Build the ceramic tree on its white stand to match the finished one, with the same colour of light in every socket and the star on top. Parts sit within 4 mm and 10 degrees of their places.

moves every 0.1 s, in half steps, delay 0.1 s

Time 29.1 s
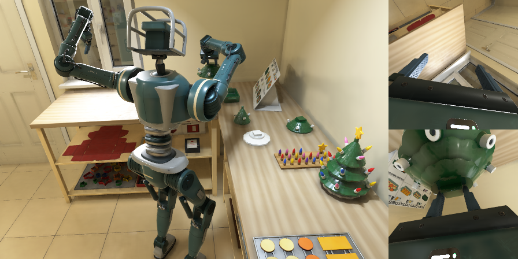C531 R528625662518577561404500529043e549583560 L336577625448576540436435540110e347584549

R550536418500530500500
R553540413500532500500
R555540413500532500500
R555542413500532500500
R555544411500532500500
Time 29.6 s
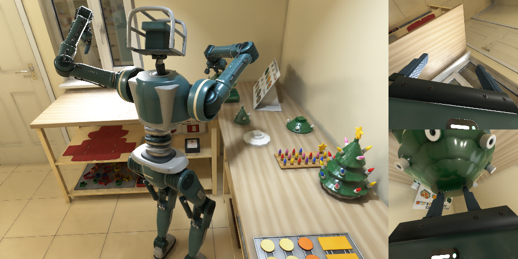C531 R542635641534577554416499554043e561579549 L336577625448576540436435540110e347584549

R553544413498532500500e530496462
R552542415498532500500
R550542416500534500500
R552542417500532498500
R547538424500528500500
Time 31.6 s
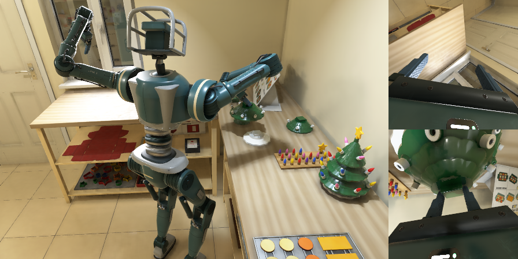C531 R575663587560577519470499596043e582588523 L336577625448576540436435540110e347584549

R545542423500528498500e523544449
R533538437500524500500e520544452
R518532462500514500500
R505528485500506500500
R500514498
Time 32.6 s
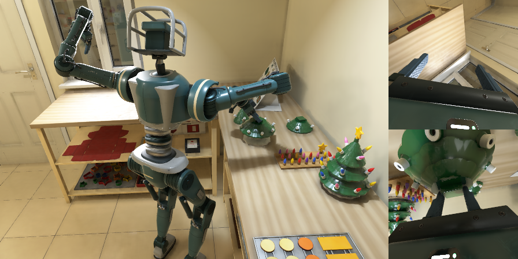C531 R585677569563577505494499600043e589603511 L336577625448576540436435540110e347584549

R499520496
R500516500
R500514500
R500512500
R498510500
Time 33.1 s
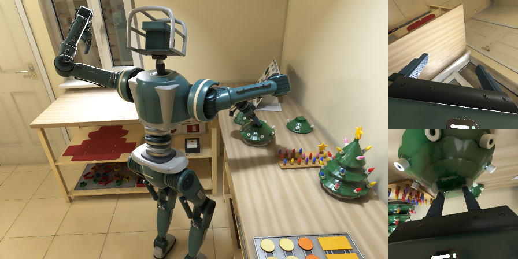C531 R586682568563577505494499600043e589605512 L336577625448576540436435540110e347584549

R498508500e502514500
R498506500e502518498
Re501516496
R500500502
hold
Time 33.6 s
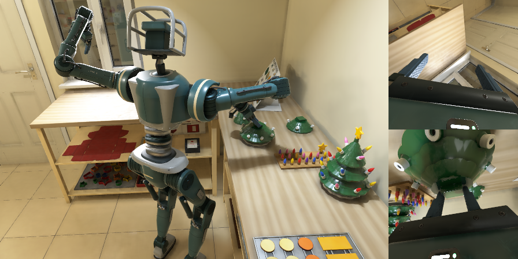C531 R585685568564577504494500600043e589608512 L336577625448576540436435540110e347584549

hold
hold
R500500502500500500516
hold
hold
R500502498
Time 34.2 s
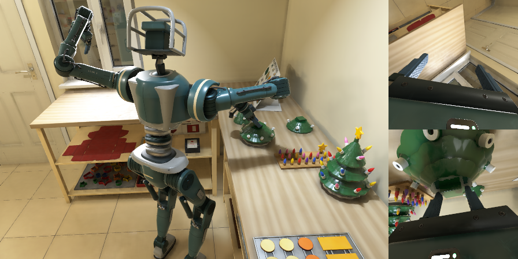C531 R586685569564577504494500600057e589609512 L336577625448576540436435540110e347584549

hold
hold
hold
R500484500
R502466498
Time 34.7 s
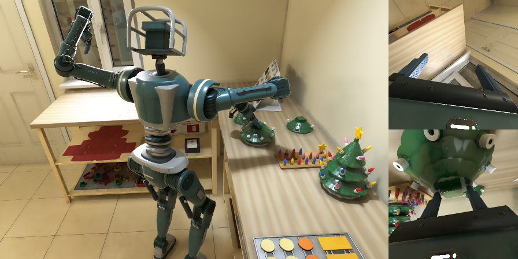C531 R586685568564577504494500600059e589609512 L336577625448576540436435540110e347584549

R508454486500504502500
R517456471501510504466
R531482446503520506500
R545512425501528508500
R554528415501532508500
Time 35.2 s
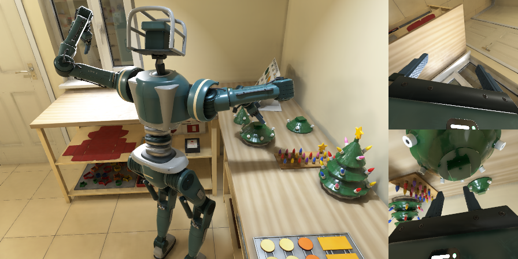C531 R591677560561579499504498600041e590606502 L336577625448576540435435540110e347584549

R556530417501534508500
R553532419502534510500
R553534419502532510500
R553534419503532508500
R551532420501532508500
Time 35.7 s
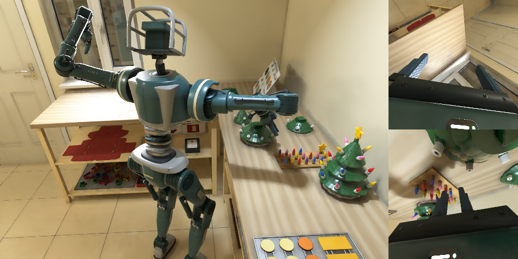C531 R605685538551584483534498594025e588612480 L336577625448576540435435540110e347584549

R542530431501528508500
R533530445501522506500
R521530468500512502500
R508526486500504500500
R502514498
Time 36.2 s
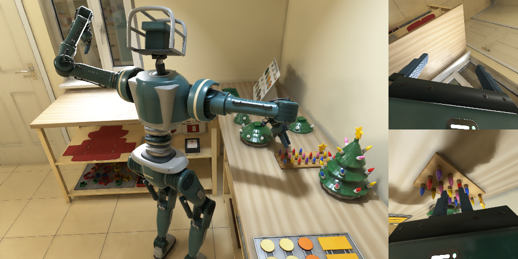C531 R614694523542587475552500585025e584615470 L336577625448576540436435540110e347584549

hold
hold
R500514500500502500500
R498528500
R498530498
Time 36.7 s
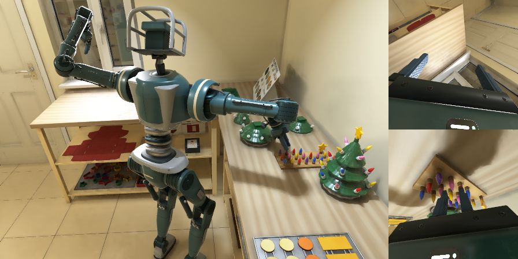C531 R614697523542587474553499585025e585616471 L336577625448576540436435540110e347584549

R498526498
R500518498
R502510500
hold
hold
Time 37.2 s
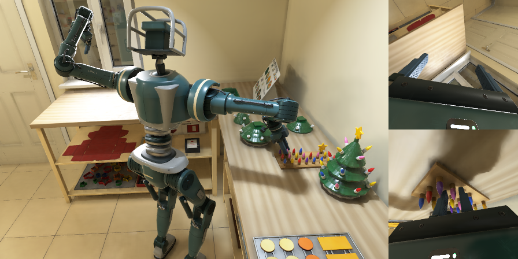C531 R614702523542587474553499585025e586616473 L336577625448576540436435540110e347584549

R500500500500500502483
hold
hold
hold
hold
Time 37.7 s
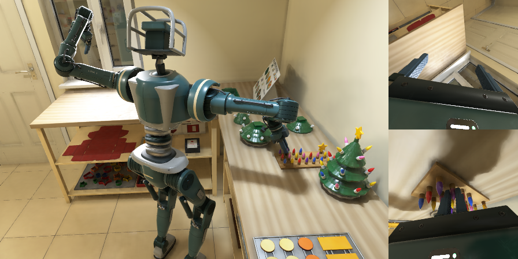C531 R614702523542587474553500585011e586616473 L336577625448576540436435540110e347584549

hold
R500484500
R498464500
R489446504504504497500
R475440511508510497500
R455452520513518494500
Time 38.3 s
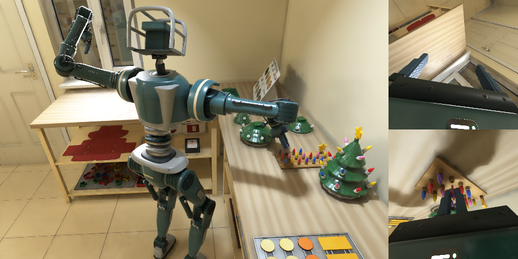C531 R612693524542587475555497584011e584616470 L336577625448576540436435540110e347584549

R438470529517526493500
R429484533519528493500
R427490534521530492500
R427488535521530492500
R427486535521530492500
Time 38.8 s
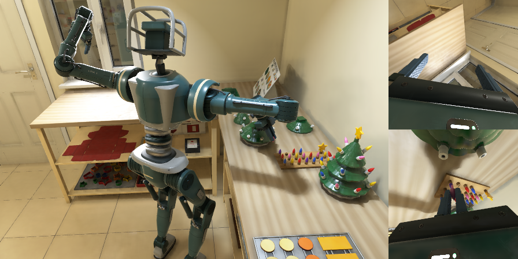C531 R595687532543588480572480566011e585615472 L336577625448576540436435540110e347584549

R427484534521528492500
R426484532521528492500
R429484533521530492500
R429484533521530492500
R435488532519528493500
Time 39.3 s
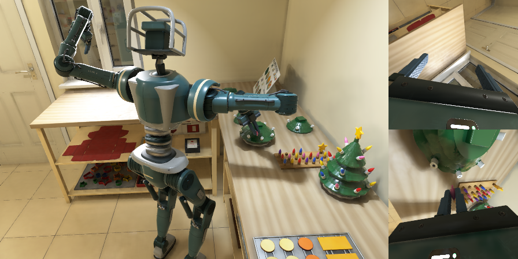C531 R575682541545588486584463539011e589614486 L336577625448576540436435540110e347584549

R442496529517524493500
R465508521511516496500
R486518513
R499516504502502500500
hold
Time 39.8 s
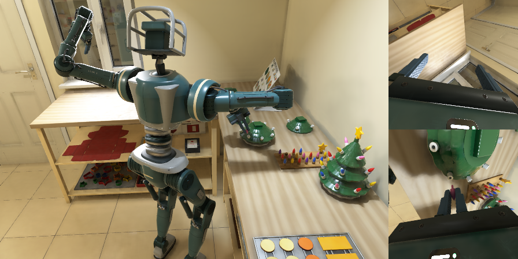C531 R565683546547587488587456522011e591616501 L336577625448576540436435540110e347584549

R500500500
hold
R500502502
R505512503500500502500
R507522507
R510524508
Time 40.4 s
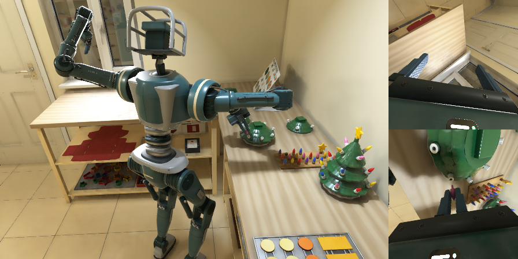C531 R565685547547588488587456522011e590617501 L336577625448576540436435540110e347584549

R508520509500498500500e499502508
R507516507e499496508
R505512507e499502506
R505512507e501502504
R505512505e500504502
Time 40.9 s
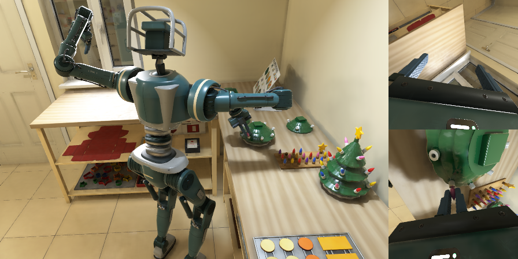C531 R567690549547588489587457523011e590618503 L336577625448576540436435540110e347584549

R503506504
hold
hold
R500500502500500500511
hold
hold
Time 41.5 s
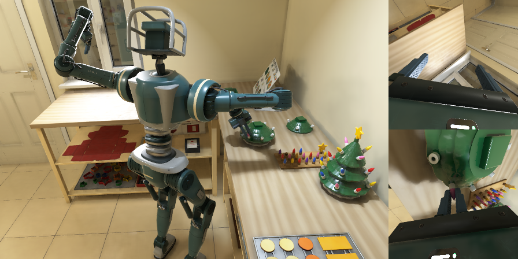C531 R568691549547588488587457523012e590618503 L336577625448576540436435540110e347584549

hold
hold
hold
R495486493
R491472485
R498458478498502502500
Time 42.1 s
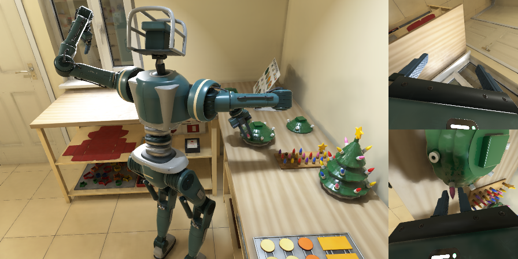C531 R567689549547588489587457523022e590618503 L336577625448576540436435540110e347584549

R513454471495504507504
R537476455488506512500
R558506441481508518500
R571520434479508520500
R573520434481508520500
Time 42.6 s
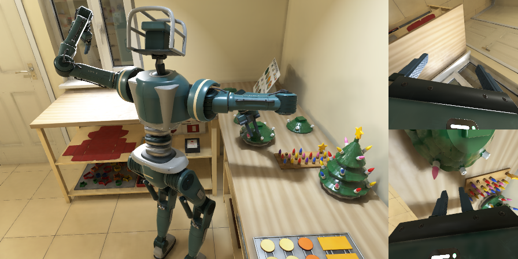C531 R576684537536590477592469522026e590615487 L336577625448576540436435540110e347584549

R574520436481508520500
R575520440481508520500
R575520442481510520500
R569520443481510518500
R560520449482506515500
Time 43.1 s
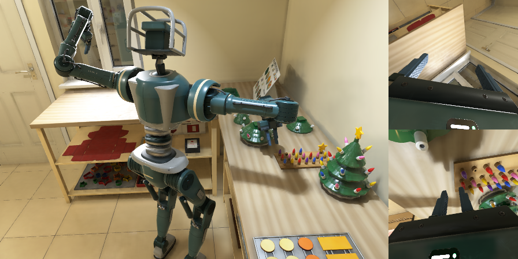C531 R596690521516590459598490517026e586616473 L336577625448576540436435540110e347584549

R547520457486504513500
R528520475
R510520490
R502512498498500500500
hold
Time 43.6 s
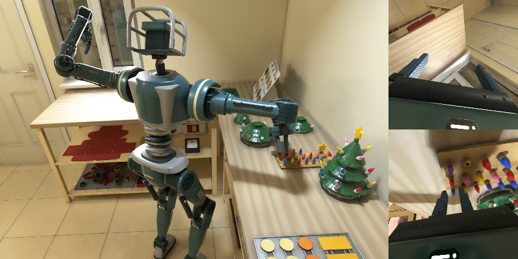C531 R605695513508587452599499515026e585617472 L336577625448576540436435540110e347584549

hold
hold
R500514502
R500526502502500498500
R500530500e506498511
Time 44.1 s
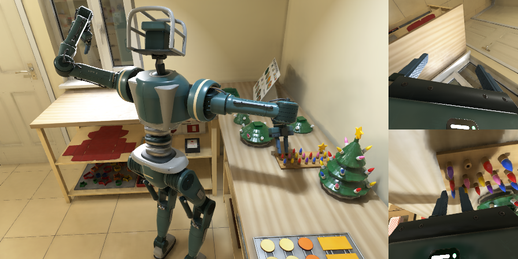C531 R605697513508587451599499515026e586618474 L336577625448576540436435540110e347584549

R502526500
R502516502
R500512500
hold
hold
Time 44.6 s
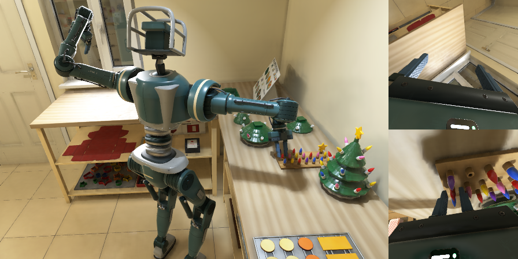C531 R605702513509587451599499515026e587618476 L336577625448576540436435540110e347584549

R500500500500500500482
hold
hold
hold
hold
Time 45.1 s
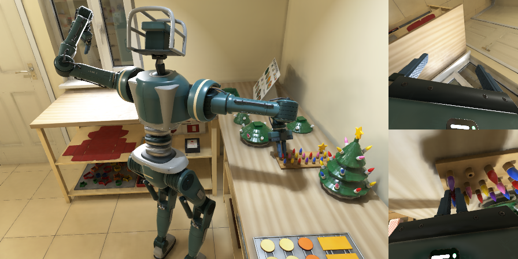C531 R605702513509587451599499515011e587618476 L336577625448576540436435540110e347584549

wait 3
R500482500
R500464500
R495448505504500501500
R488442514509502503500
R477450533519504503500
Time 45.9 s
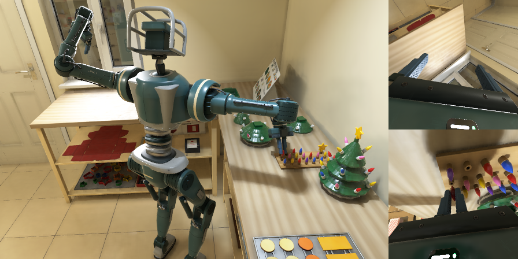C531 R605695513508588453599499515011e586617473 L336577625448576540436435540110e347584549

R466464547529504503500
R459472554533506502500
R459476554533506502500
R459478554533506504500
R457480554533506504500
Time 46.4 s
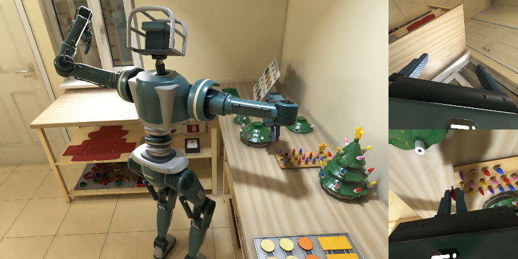C531 R596685525505597475599497510011e583616467 L336577625448576540436435540110e347584549

R459484554531504505500
R464490549527504503500
R478502536517504503500
R490514522508502501500
hold
